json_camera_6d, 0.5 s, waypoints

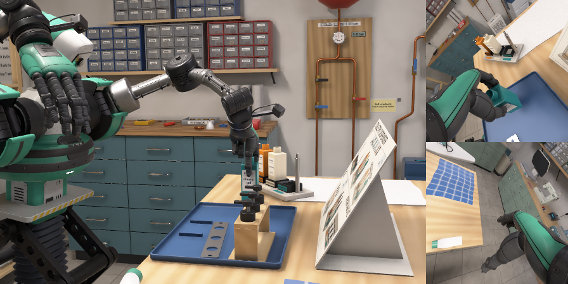R -243 -29 830, 3 99 16, 68 10 -73, 96, tips 15 -12 123, 21 106 124, 4 106 125, -13 107 122, -28 104 102. L 103 74 1385, 2 99 16, -22 16 -96, 39, tips 15 -18 125, 23 -72 126, 6 -72 126, -10 -41 59, -21 -40 53. Camera 435, -2 -99 -16
{"right": {"position": [-0.243, -0.029, 0.830], "rotation": [0.734, -0.130, 0.666, 0.678, 0.101, -0.728], "gripper": 0.096, "thumb": [0.015, -0.012, 0.123], "index": [0.021, 0.106, 0.124], "middle": [0.004, 0.106, 0.125], "ring": [-0.013, 0.107, 0.122], "little": [-0.028, 0.104, 0.102]}, "left": {"position": [0.103, 0.074, 1.385], "rotation": [0.974, 0.015, -0.225, -0.224, 0.158, -0.962], "gripper": 0.039, "thumb": [0.015, -0.018, 0.125], "index": [0.023, -0.072, 0.126], "middle": [0.006, -0.072, 0.126], "ring": [-0.010, -0.041, 0.059], "little": [-0.021, -0.040, 0.053]}}

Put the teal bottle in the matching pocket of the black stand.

{"right": {"position": [-0.243, -0.028, 0.829], "rotation": [0.734, -0.130, 0.666, 0.678, 0.102, -0.728], "gripper": 0.096, "thumb": [0.015, -0.012, 0.123], "index": [0.021, 0.106, 0.124], "middle": [0.004, 0.106, 0.125], "ring": [-0.013, 0.107, 0.122], "little": [-0.028, 0.104, 0.102]}, "left": {"position": [0.112, 0.061, 1.397], "rotation": [0.964, 0.022, -0.266, -0.266, 0.160, -0.951], "gripper": 0.024, "thumb": [0.016, -0.040, 0.120], "index": [0.022, -0.062, 0.124], "middle": [0.006, -0.061, 0.122], "ring": [-0.010, -0.042, 0.057], "little": [-0.021, -0.041, 0.051]}}
